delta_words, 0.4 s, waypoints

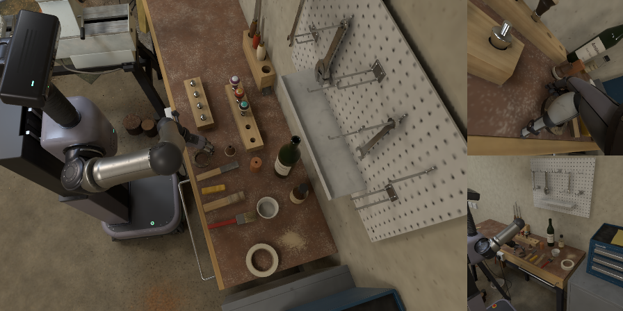R -134 1242 507, 0 100 0, 99 0 -15, 81, tips 13 -10 103, 18 89 104, 3 89 105, -11 90 102. Camera 1255, 0 94 35, 100 0 0

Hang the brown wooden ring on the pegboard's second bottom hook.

R right 4 up 7 near 23 ccw 14t500500500r500500500
